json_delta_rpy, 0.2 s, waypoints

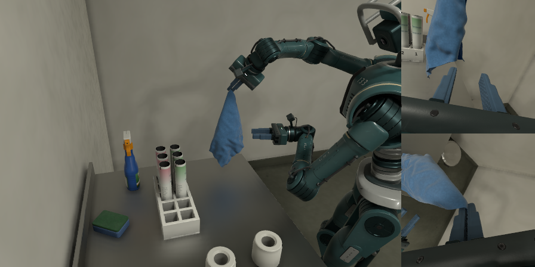R 528 156 345, 63 -21 -75, 77 13 62, 2. L 454 60 135, 90 44 -3, 44 -90 -1, 38. Camera 131 1067 668, 45 -77 -46, -86 -50 0

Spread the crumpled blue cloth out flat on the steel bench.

{"right": {"position": {"x": 0.0, "y": 0.0, "z": -0.2}, "grip": 0.00}, "left": {"position": {"x": -0.2, "y": 0.7, "z": 0.4}, "rotation": {"roll": 0.0, "pitch": 0.1, "yaw": -0.7}}}
